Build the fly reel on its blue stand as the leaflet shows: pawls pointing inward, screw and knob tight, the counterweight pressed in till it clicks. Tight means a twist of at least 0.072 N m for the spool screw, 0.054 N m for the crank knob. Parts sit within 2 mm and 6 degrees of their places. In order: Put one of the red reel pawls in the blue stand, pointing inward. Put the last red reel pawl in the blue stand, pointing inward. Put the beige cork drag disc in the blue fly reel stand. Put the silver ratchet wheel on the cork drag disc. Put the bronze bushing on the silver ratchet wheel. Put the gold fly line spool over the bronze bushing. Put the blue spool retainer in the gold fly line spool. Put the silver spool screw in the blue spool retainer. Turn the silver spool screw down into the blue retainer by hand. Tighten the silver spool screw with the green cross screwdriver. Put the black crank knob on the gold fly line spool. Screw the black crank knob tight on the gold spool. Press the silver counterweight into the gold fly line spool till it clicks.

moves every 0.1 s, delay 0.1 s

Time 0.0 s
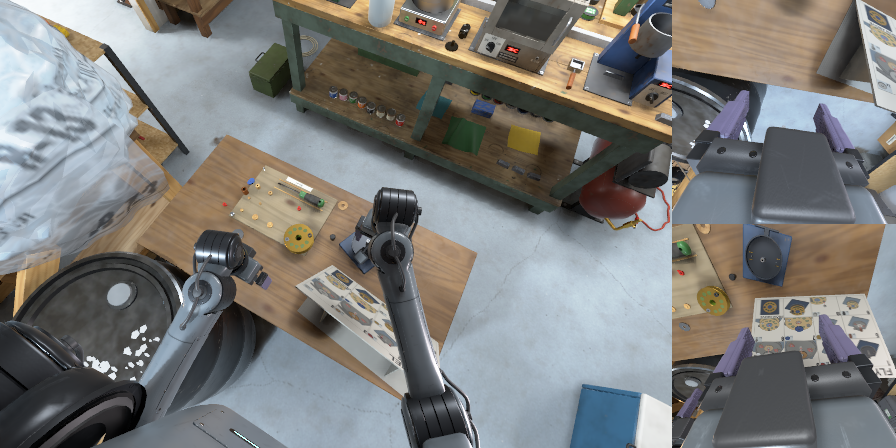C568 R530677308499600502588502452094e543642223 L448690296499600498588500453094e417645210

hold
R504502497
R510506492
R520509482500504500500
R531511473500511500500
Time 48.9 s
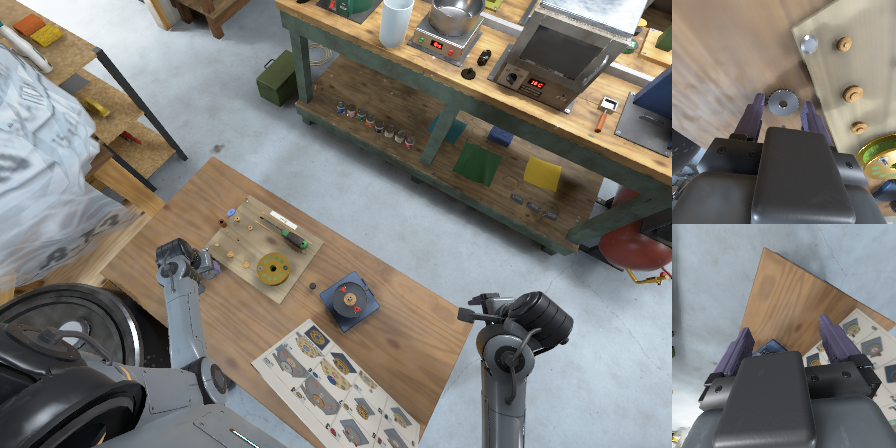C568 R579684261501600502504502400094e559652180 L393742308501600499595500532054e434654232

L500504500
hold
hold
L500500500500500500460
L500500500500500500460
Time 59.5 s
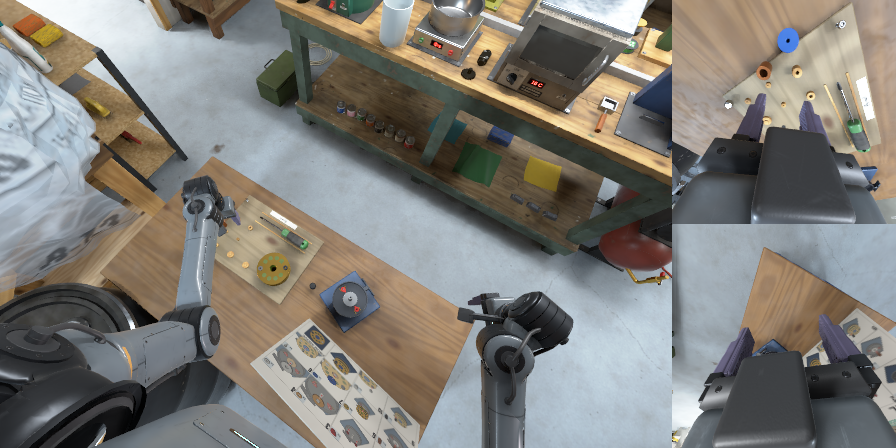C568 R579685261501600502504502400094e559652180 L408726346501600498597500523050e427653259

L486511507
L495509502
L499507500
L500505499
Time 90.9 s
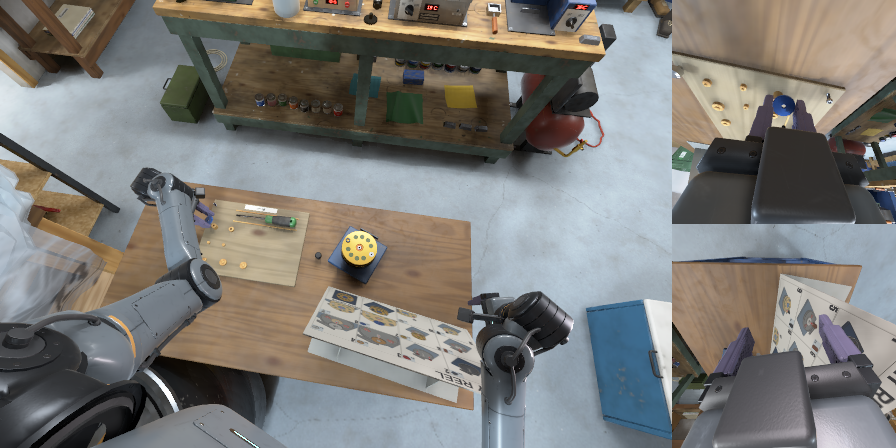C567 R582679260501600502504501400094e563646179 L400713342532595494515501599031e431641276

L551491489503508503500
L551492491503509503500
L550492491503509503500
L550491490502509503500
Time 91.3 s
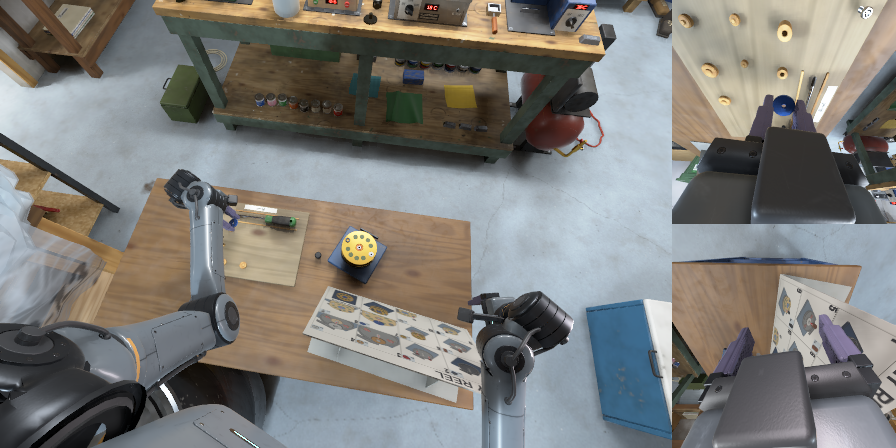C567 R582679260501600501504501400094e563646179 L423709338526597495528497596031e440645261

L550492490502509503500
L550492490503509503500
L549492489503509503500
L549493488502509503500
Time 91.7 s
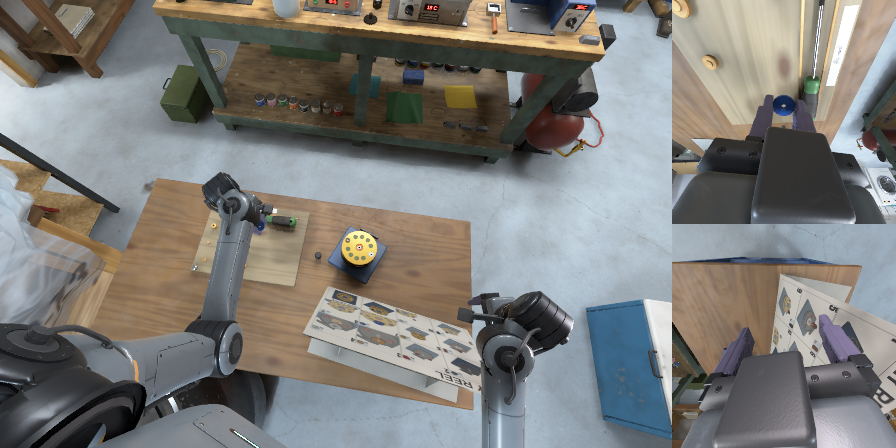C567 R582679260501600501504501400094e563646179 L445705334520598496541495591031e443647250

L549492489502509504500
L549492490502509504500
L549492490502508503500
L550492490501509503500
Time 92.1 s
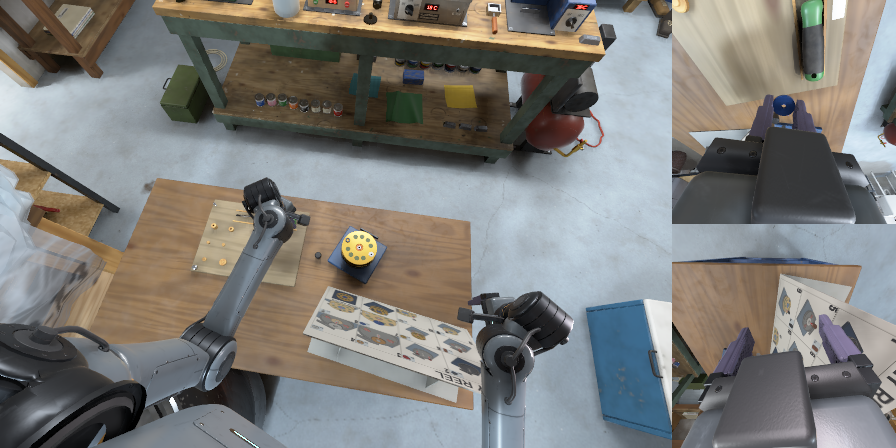C567 R582679260501600502504501400094e563646179 L467702329513599497553496585031e439648247

L550492491501509503500
L549493492501509504500
L549493492501509504500
L549493492501509503500
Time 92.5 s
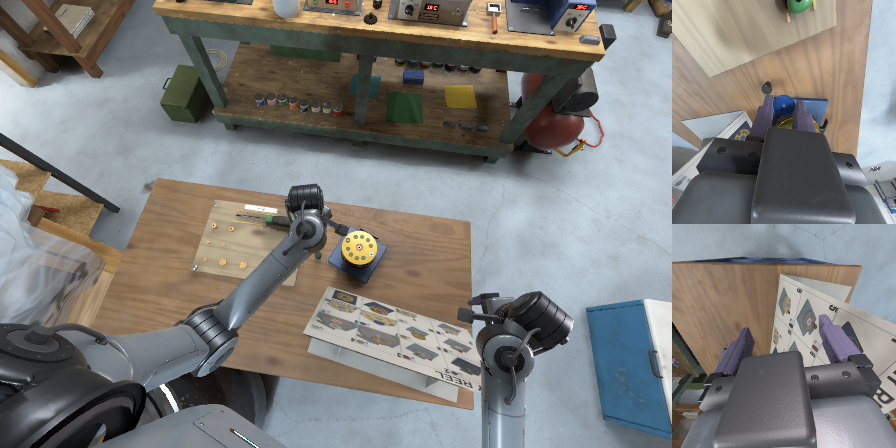C567 R582679260501600502504501400094e563646179 L489698325506600497564498576031e439647253

L549493491501508503500
L546495491501507503500
L537499493
L528503494500502500500
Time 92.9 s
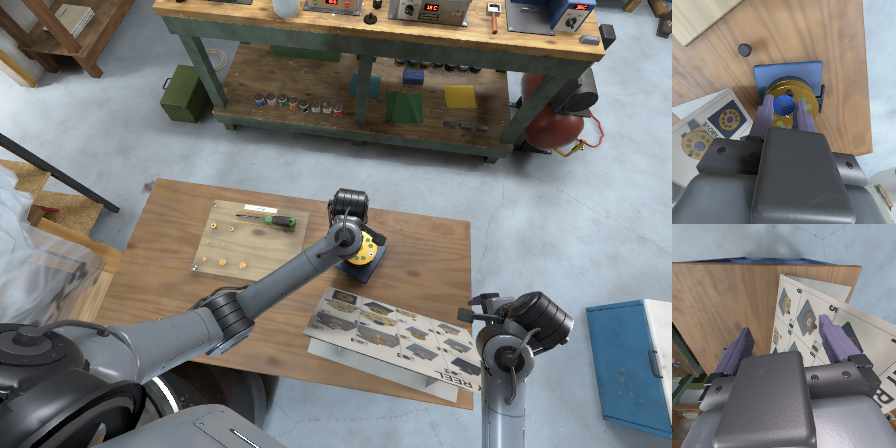C567 R582678260501600502504502400094e563646179 L509696321501600499573500569031e447645261

L516507495
L508508497
L502506499
L500503500
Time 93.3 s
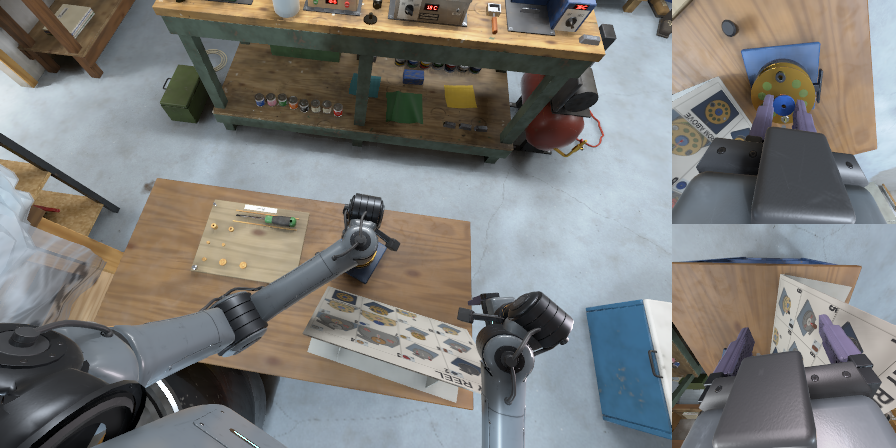C567 R582679260501600502504502400094e563646179 L516699319501600499573500568031e454643261

L499502501
hold
L500500500
hold
hold
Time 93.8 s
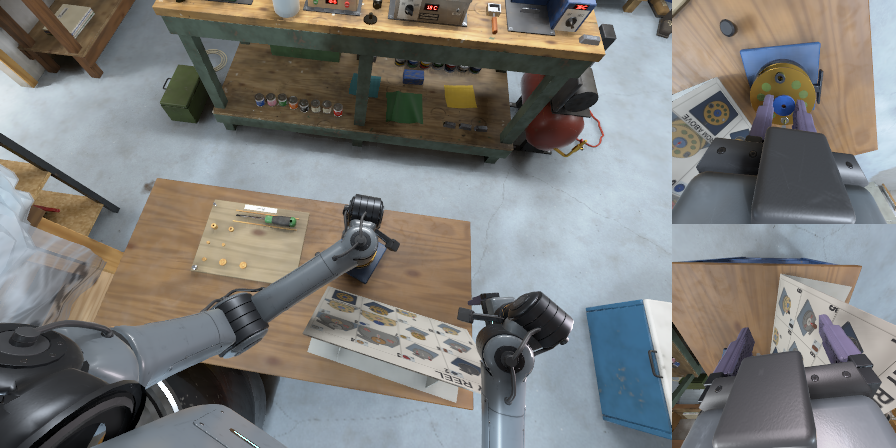C567 R582679260501600502504502400094e563646179 L516699320501600499573500568031e454643260

L500500500
L500502499
L500505498
L501506497
L502505498
L502505499
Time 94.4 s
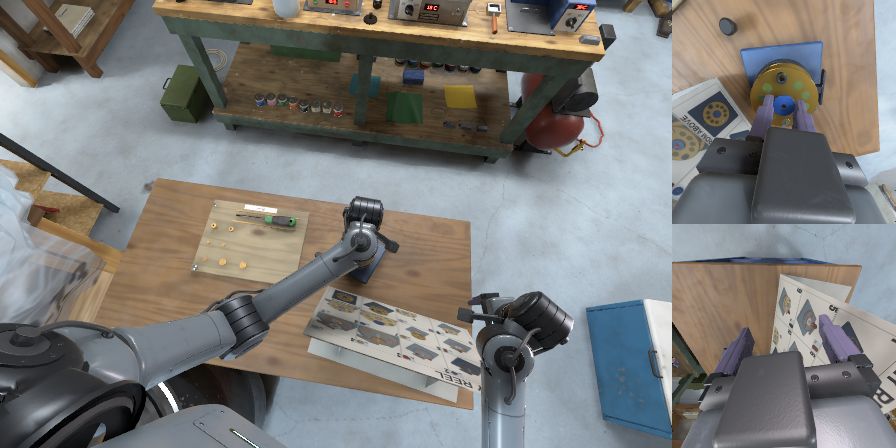C567 R582679260501600502504502400094e563646179 L516701319501600498573500568031e455643259

L501505498
L501505497
L501505498
L501503500
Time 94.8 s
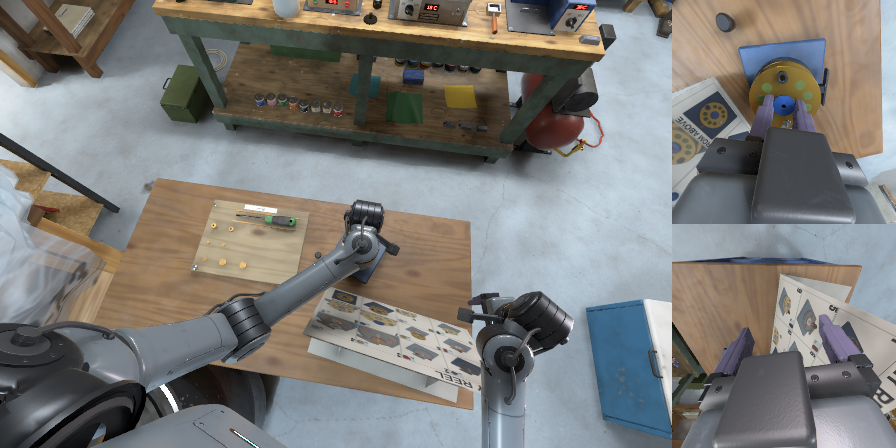C567 R582679260501600502504502400094e563646179 L517703318501600499573500568031e456643258

L500502500
hold
L500501500
L500501500
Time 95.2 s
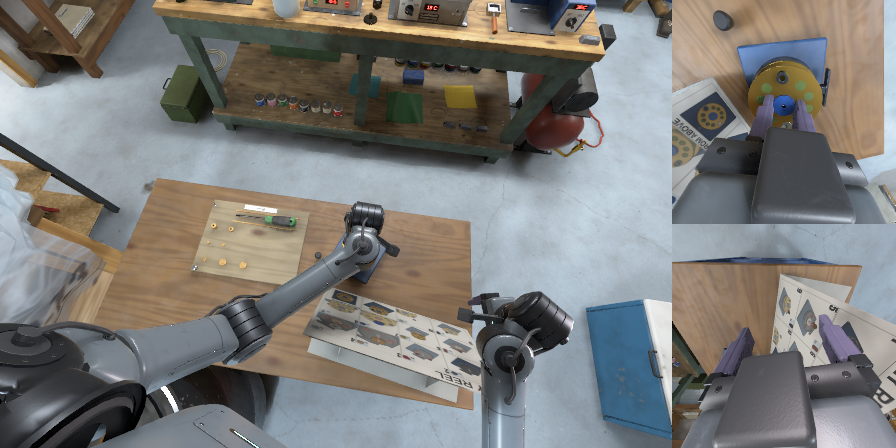C567 R582679260501600502504502400094e563646179 L517704318501600499573500568031e456643257

L500500500
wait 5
L500500500500500500515
L500500500500500500507
hold
hold
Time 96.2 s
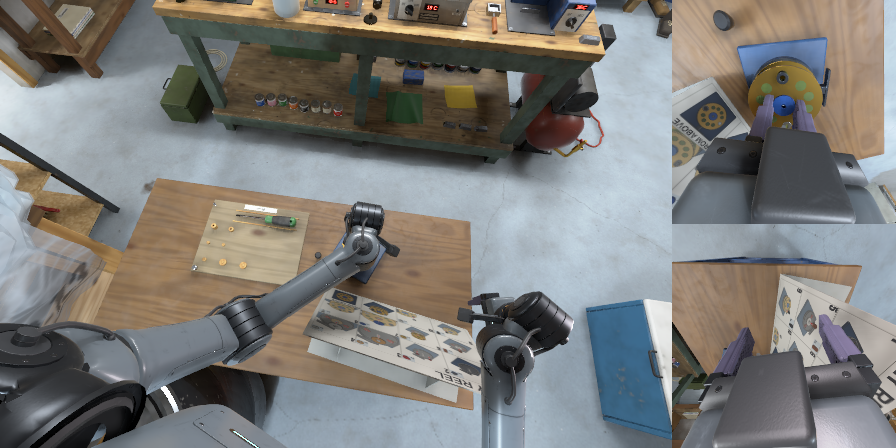C567 R582679260501600502504502400094e563646179 L517704318501600499573500568031e456643257

hold
hold
hold
L500494500
L499486501
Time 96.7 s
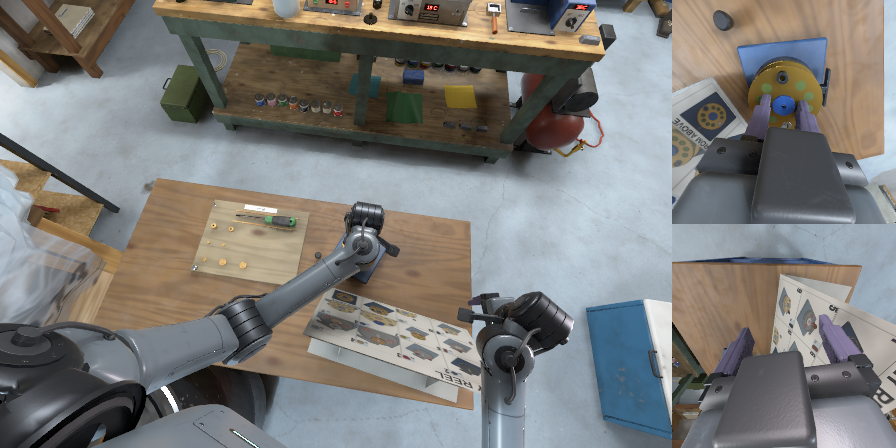C567 R582679260501600502504502400094e563646179 L517704318501600499573500568038e456643257

L489482505
L476484509
L464491513500499500500
L457498515500497500500
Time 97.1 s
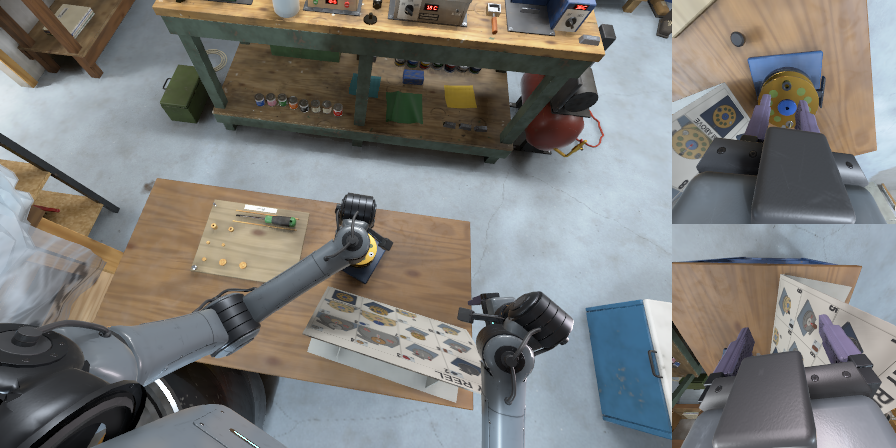C567 R582679260501600502504502400094e562646179 L510697321501600499573500568038e450644260

L453503516500497500500
L452506517500497500500
L451507518500496501500
L451507517500496501500
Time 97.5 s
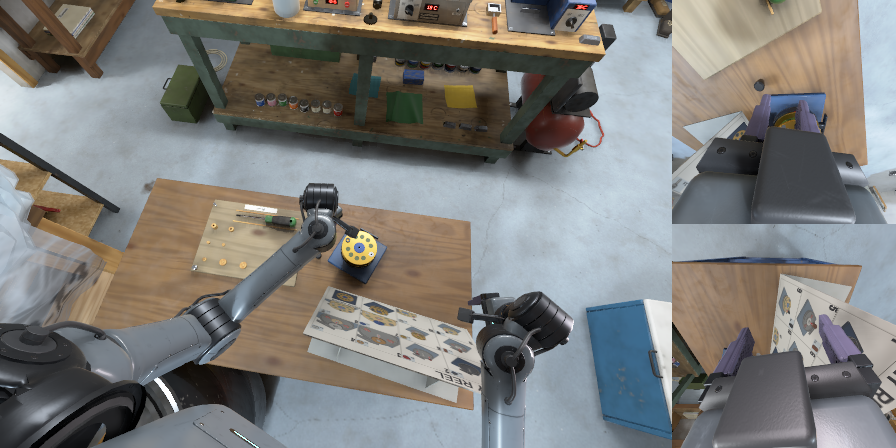C567 R582679260501600502504502400094e562646179 L489699328502600499570499572038e440646258

L451506517500497500500
L452506517500497500500
L452506518500497501500
L453505518500497501500
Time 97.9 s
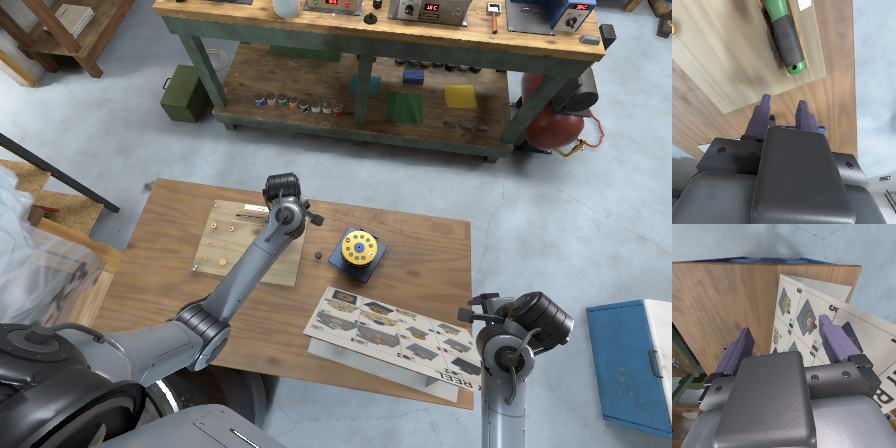C567 R582679260501600502504502400094e562646179 L467701336502600499566500575038e435647255

L453504518500496500500
L452505518500496500500
L452505518500497500500
L452506518500497501500
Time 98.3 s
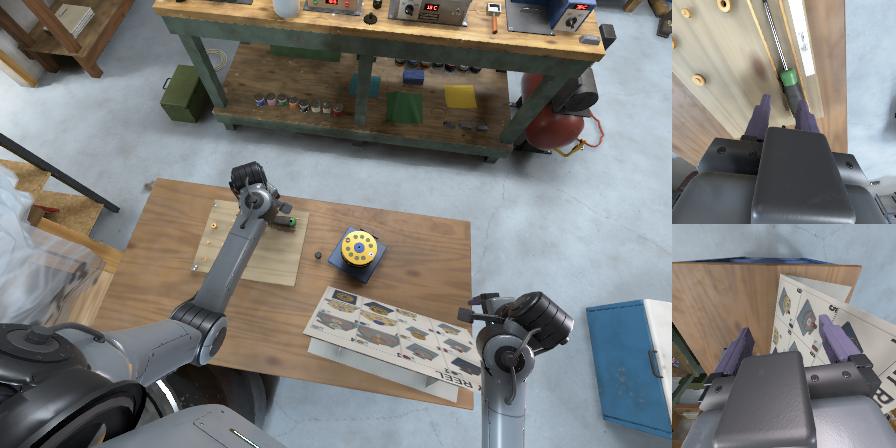C567 R582679260501600502504502400094e562646179 L446704344502600499562500579038e434647257

L452506518501496501500
L452506519501496500500
L453507519500497500500
L453506519500497501500
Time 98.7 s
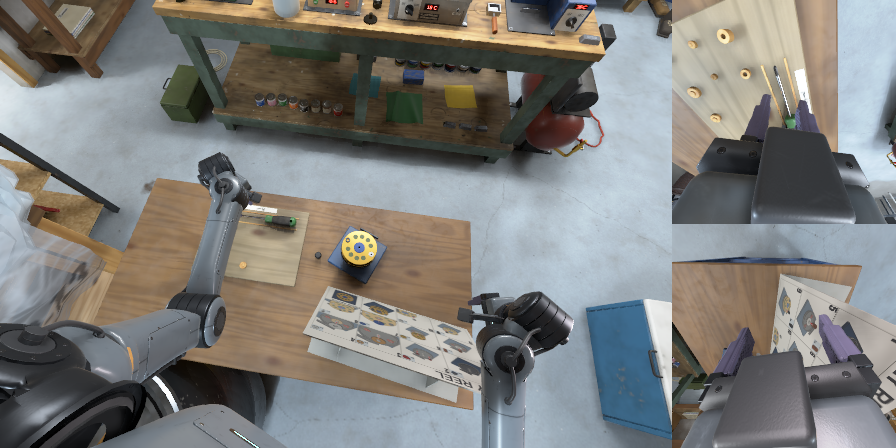C567 R582679260501600502504502400094e562646179 L425706352502600499557500582038e433645263

L452507519501497501500
L452509518500497500500
L462510514500498500500
L474511509
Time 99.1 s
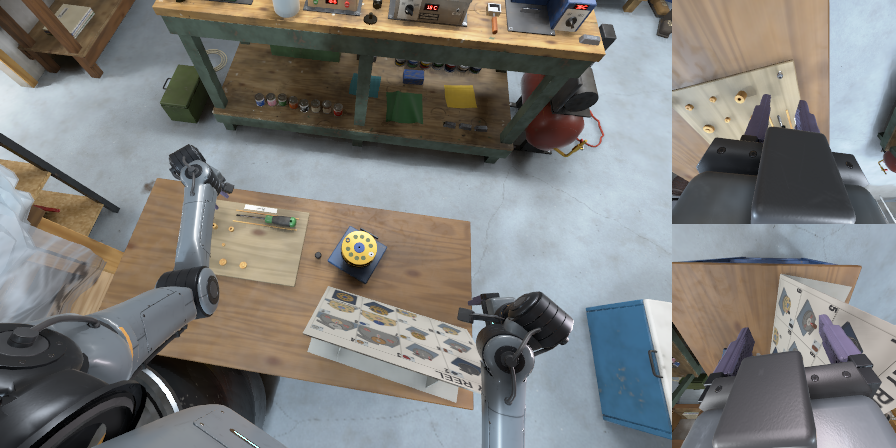C567 R582679260501600502504502400094e562646179 L404710360502600499554500584038e430641274

L486511503
L495509501
L499506500
L500504500
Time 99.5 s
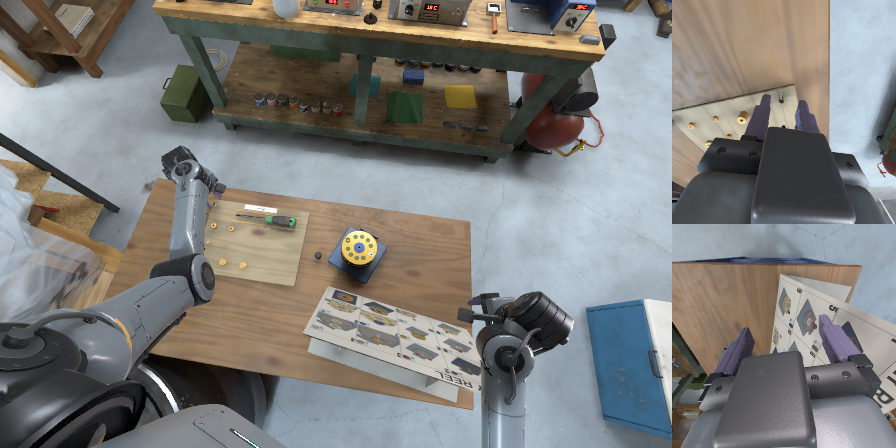C567 R582679260501600502504502400094e563646179 L399715361502600499554500584038e428639279

hold
hold
L500500500
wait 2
L500500499500499500500
L499501498500497500500
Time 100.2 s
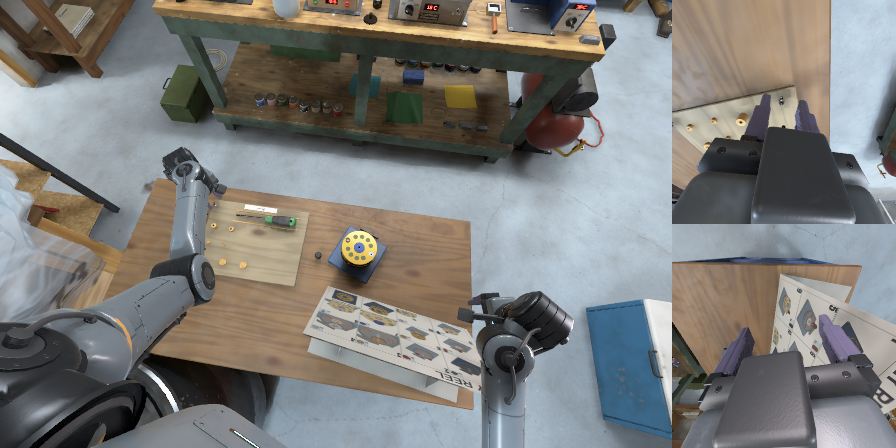C567 R582679260501600502504502400094e563646179 L399715361502600499554500584038e428639279

L499503498500495500500
L499503498500494500500
L500503499500495500500
L500503500
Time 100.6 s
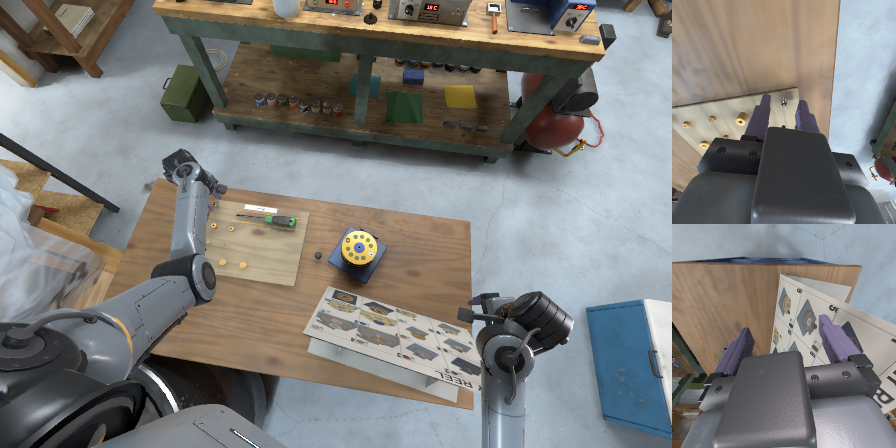C567 R582679260501600502504502400094e563646179 L398716360502600499548500588038e429639279

L501504500
L500504500
L500504500
hold
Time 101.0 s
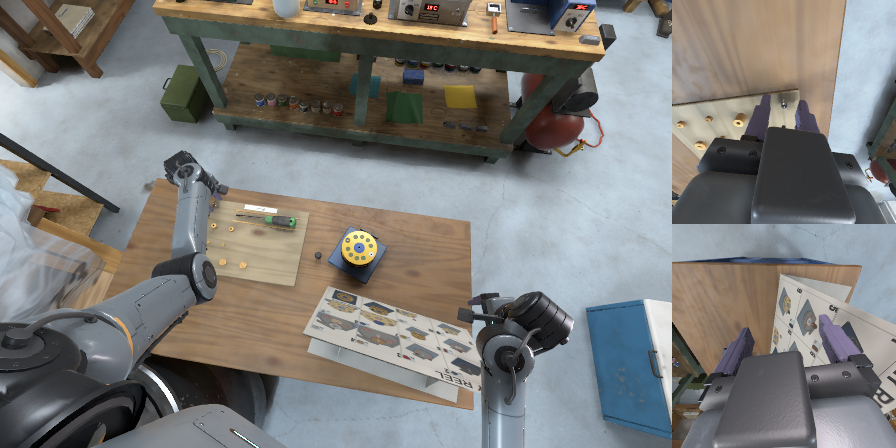C567 R582679260501600502504502400094e563646179 L398718360502600499546500589038e429639280

hold
L500500500500500500463
hold
hold
hold
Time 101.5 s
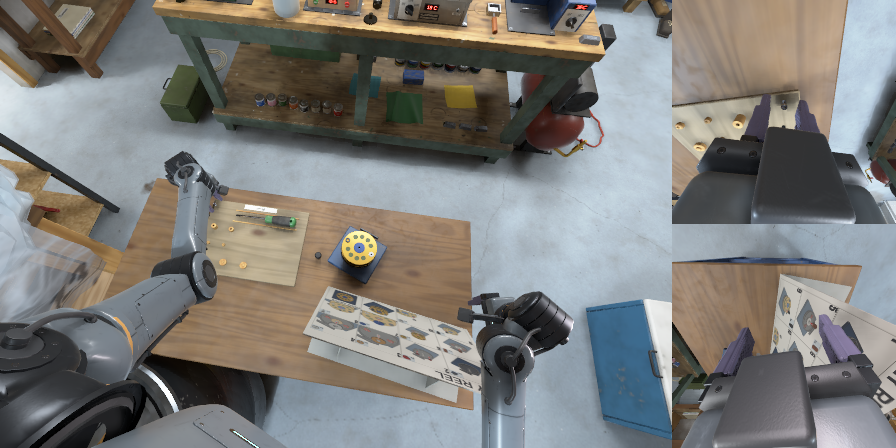C567 R582679260501600502504502400094e563646179 L398719360502600499546500589038e429639280

hold
hold
hold
hold
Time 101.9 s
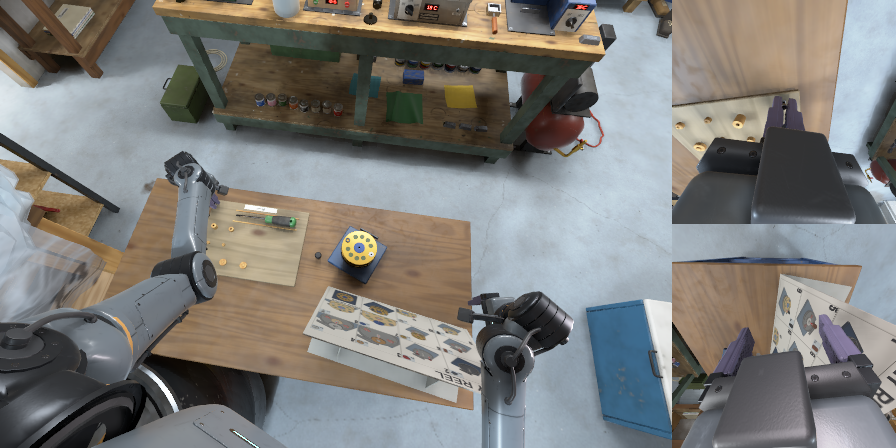C567 R582679260501600502504502400094e563646179 L398718360502600499546500589008e429639280

L500499500
L501493500
L503486499
L514481495500499500500
L527479490
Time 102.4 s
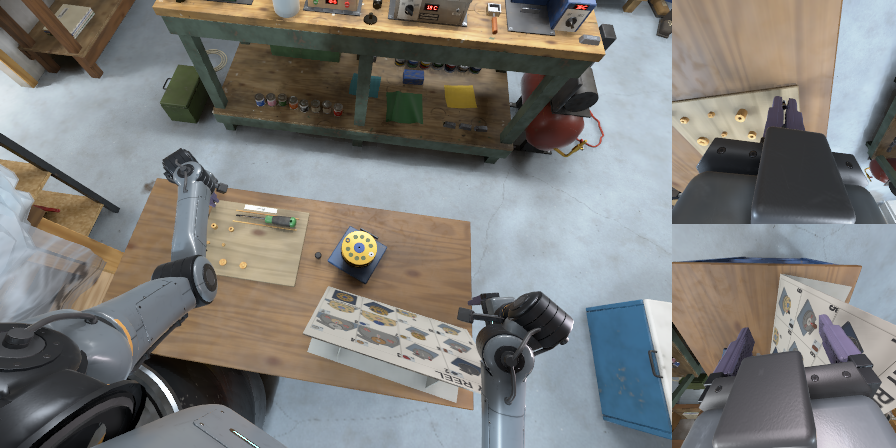C567 R582679260501600502504502400094e563646179 L399714360501600500546500589008e429639278

L540483486500498500500
L546488485499496500500
L548492484499496500500
L547494483500496500500
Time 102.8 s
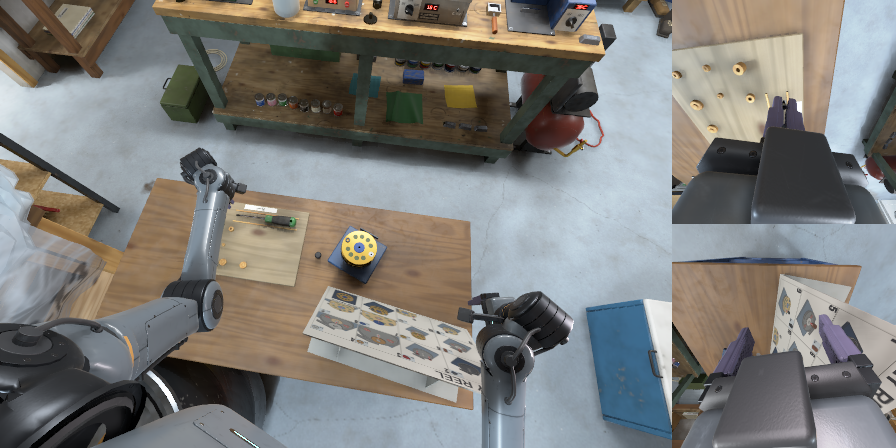C567 R582679260501600501504501400094e563646179 L417707354501600500542500591008e432644269

L548494482500496500500
L548494482499496499500
L548493483499496499500
L548492483500496500500
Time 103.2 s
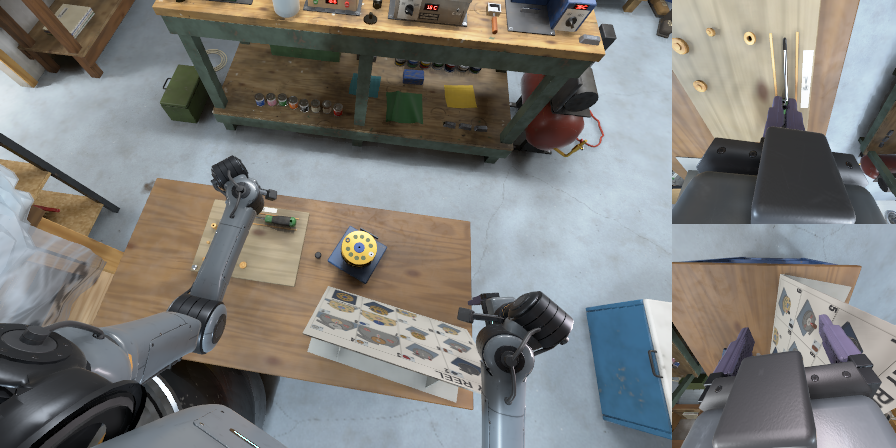C567 R582679260501600501504501400094e563646179 L438704346501600499536500593008e434646261

L548493481500496500500
L548494481500495499500
L548494482500495499500
L548493482499496500500
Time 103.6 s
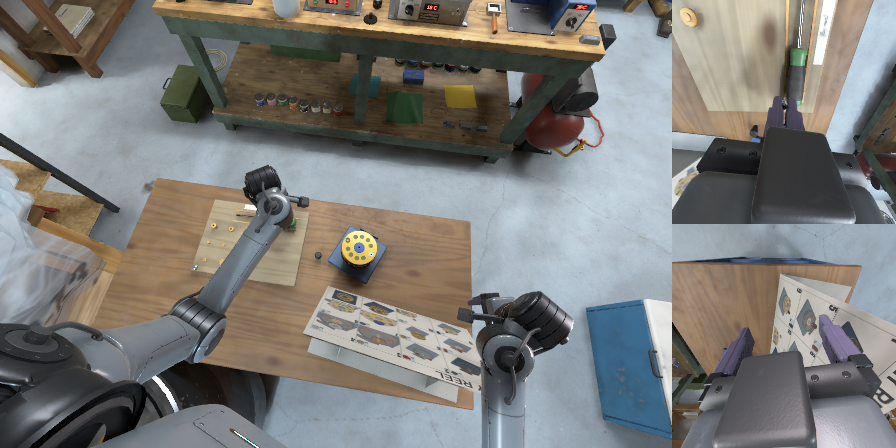C567 R582679260501600501504501400094e563646179 L460701337501600500530499595008e433647258

L547492483499496500500
L545493485500496499500
L546493485500496499500
L547492483500496500500
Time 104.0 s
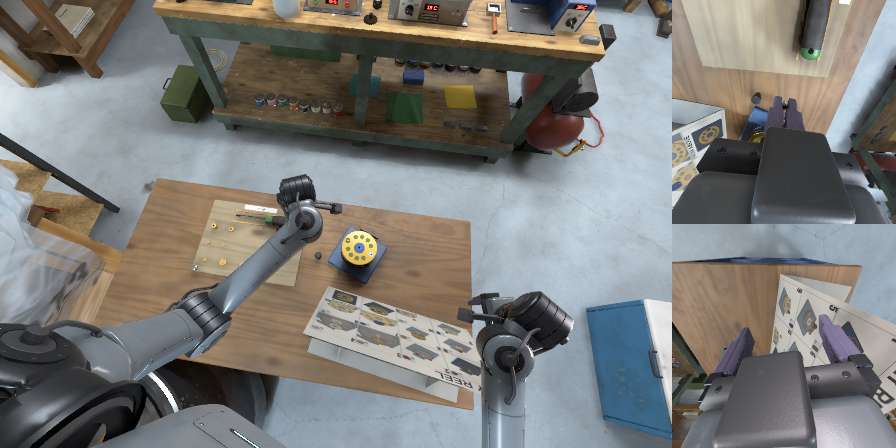C567 R582679260501600502504501400094e563646179 L480698330501600500524500597008e435646261

L547492484500496500500
L547493484500496500500
L547495483499497499500
L544497484499497499500
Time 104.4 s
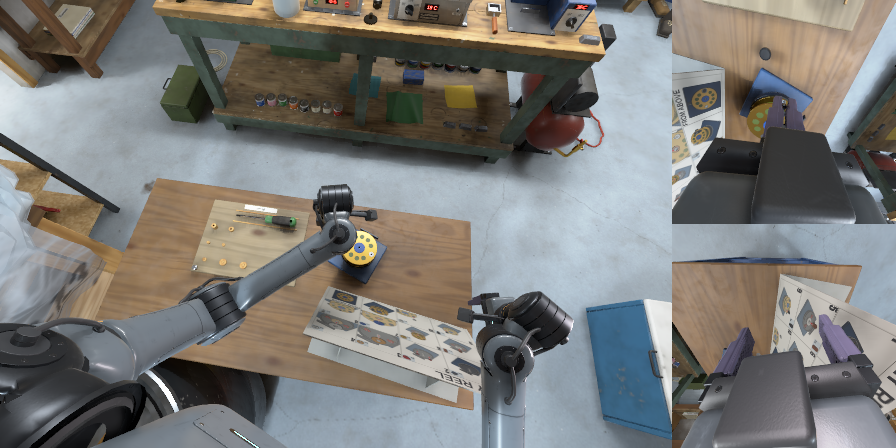C567 R582679260501600502504501400094e563646179 L501695322501600500518500598008e443644265

L536500487500498500500
L527504491
L516506495
L507507498
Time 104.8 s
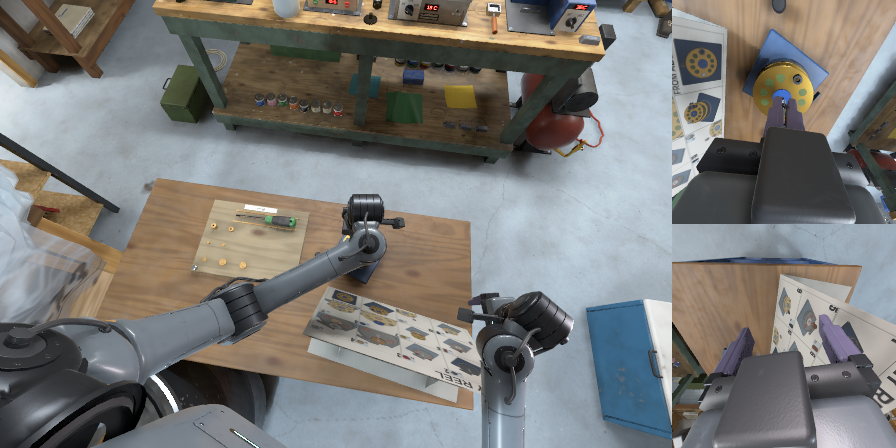C567 R582679260501600502504501400094e563646179 L516696317501600500515500599008e454642265

L501506500
L500504500
hold
hold
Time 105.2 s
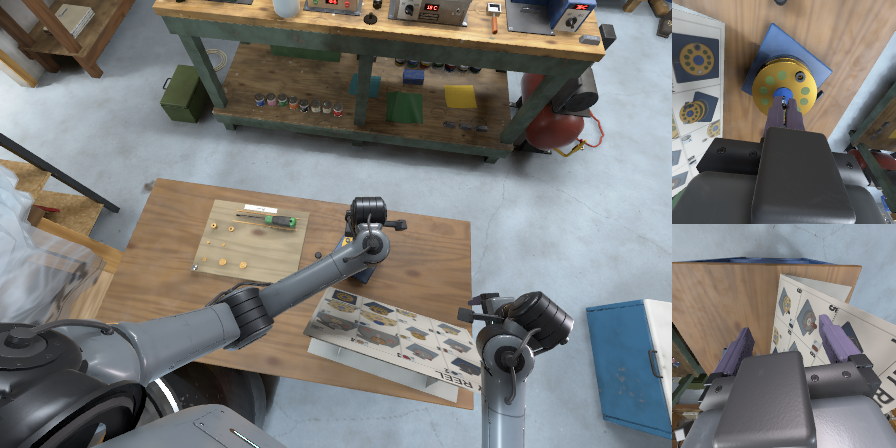C567 R582679260501600502504502400094e563646179 L517698317501600500515500599008e457642263

hold
L500501500
L500503500
L501505499
L501505499500499500500
L501504500
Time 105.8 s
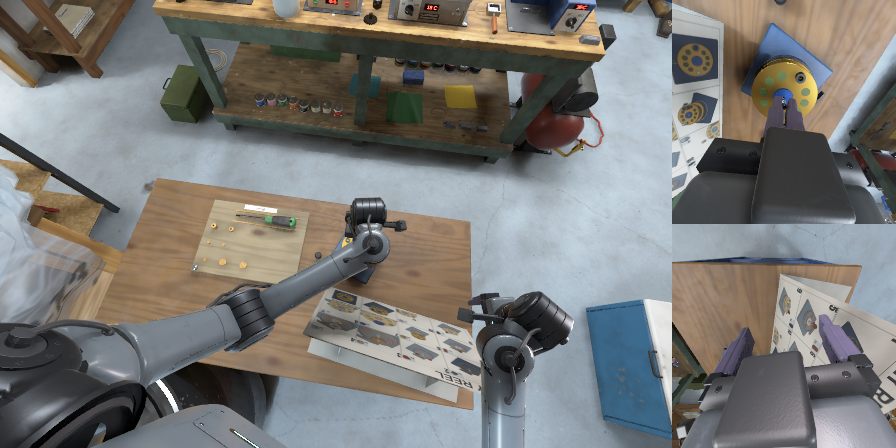C567 R582679260501600502504502400094e562646179 L517699317501600500516500599008e458642262

L500503500
L500503500
L500503500
L500503500
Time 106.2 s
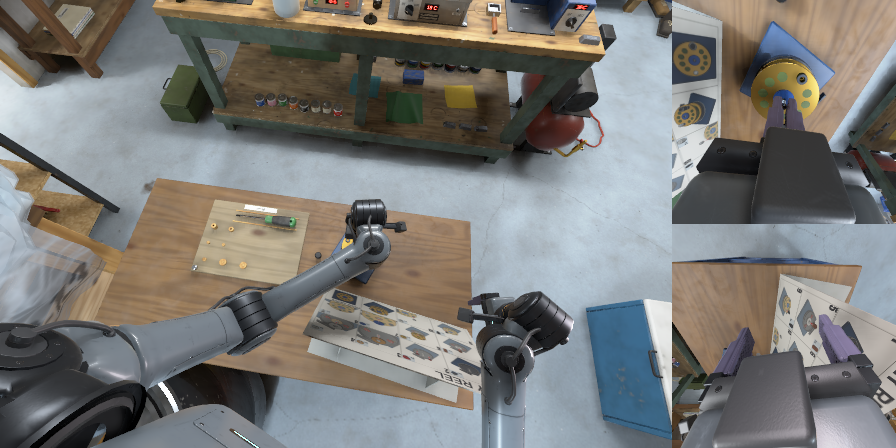C567 R582679260501600502504502400094e563646179 L517701317501600500515500599008e459642261

L500502501
L500502501
L500503501
L500500500
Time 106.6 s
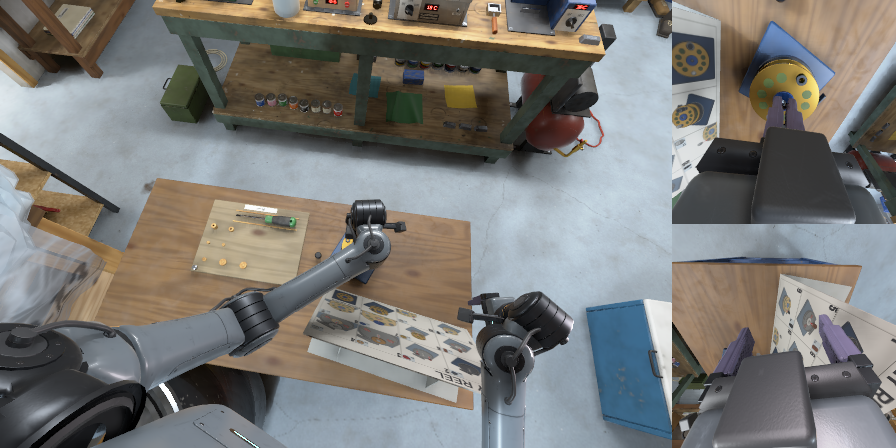C567 R582679260501600502504502400094e563646179 L517701317501600499515500599008e460641260

hold
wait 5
L500501500
L500503500
L499504500
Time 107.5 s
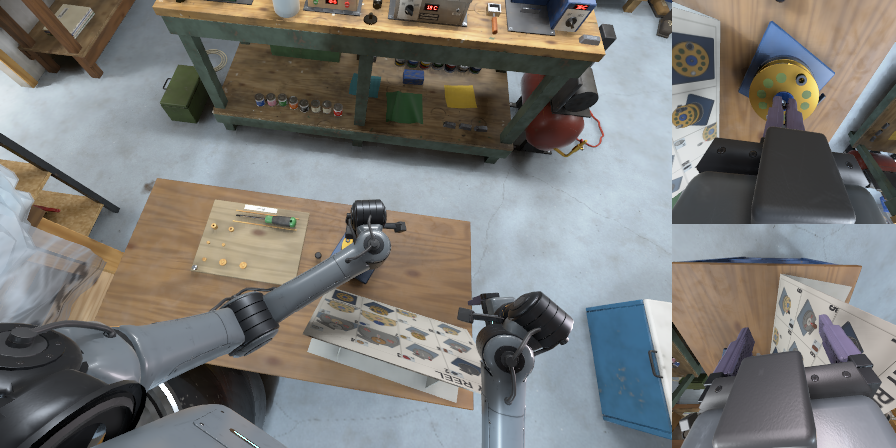C567 R582678260501600502504502400094e563646179 L517701317501600500515500599008e460641260

L500500500
hold
hold
hold
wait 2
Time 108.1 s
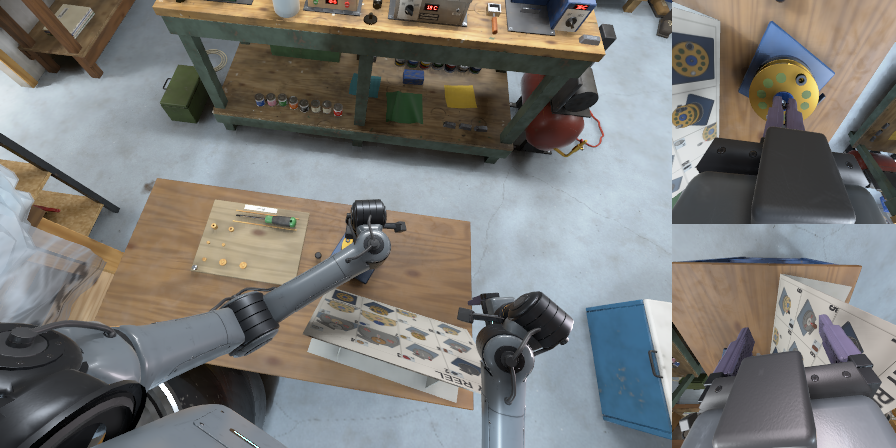C567 R582678260501600502504502400094e563646179 L517701317501600500515500599008e460641260

hold
L500501500
hold
L500502500
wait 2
L500501500
hold
L501501500
L500501499
hold
L499501499
hold
L499502500
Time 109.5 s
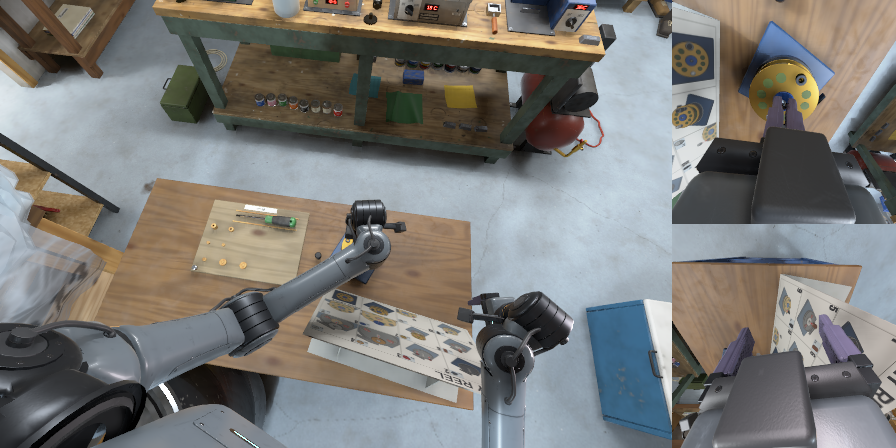C567 R582679260501600502504502400094e562646179 L517701317501600500515500599008e459642260

hold
hold
L500501500
hold
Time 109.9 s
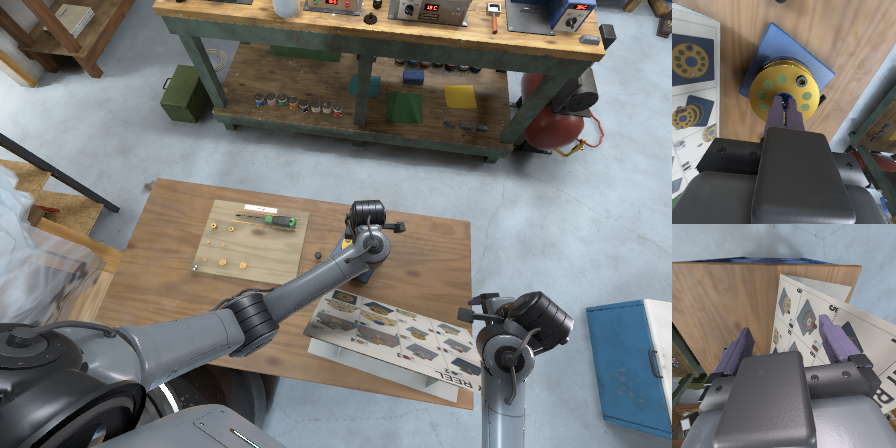C567 R582678260501600502504502400094e563646179 L517702317501600500515500599008e460641260

L500502500
L500502500
L500502500
L500502500
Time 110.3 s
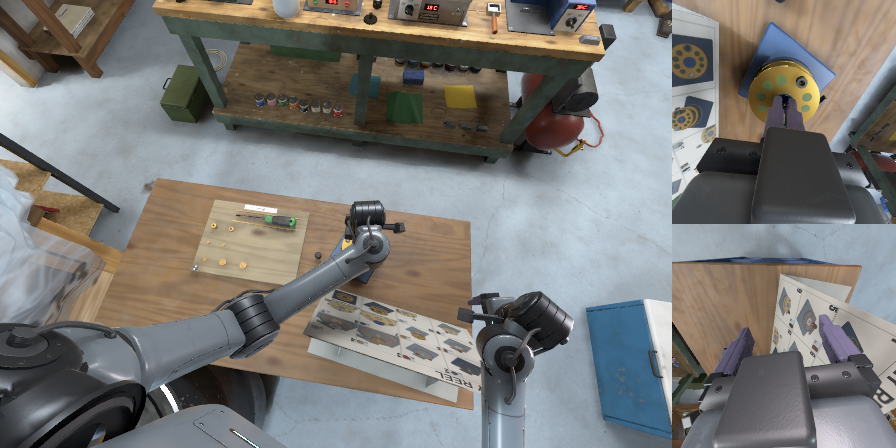C567 R582678260501600502504502400094e563646179 L517703317501600500515500599008e460642260

hold
L500502500
hold
L500503500
L500502500
hold
L499501499
hold
L499501499499500500500
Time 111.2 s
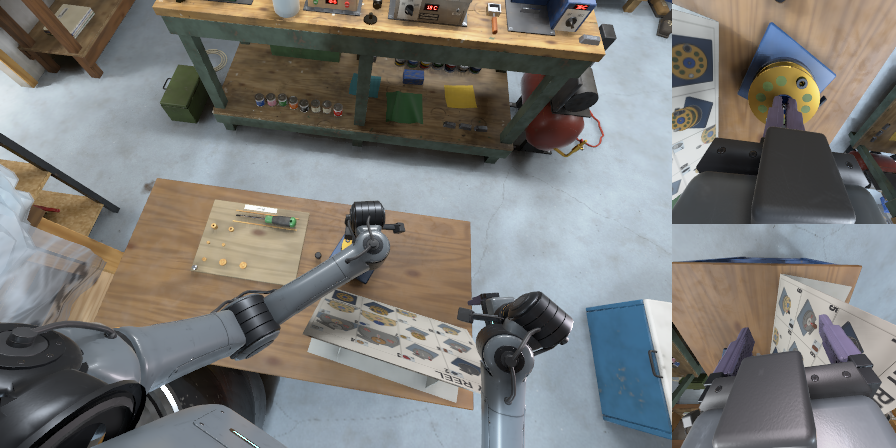C567 R582679260501600502504502400094e562646179 L516703317501600500515500599008e460642259

L500500500500500500500
hold
hold
hold
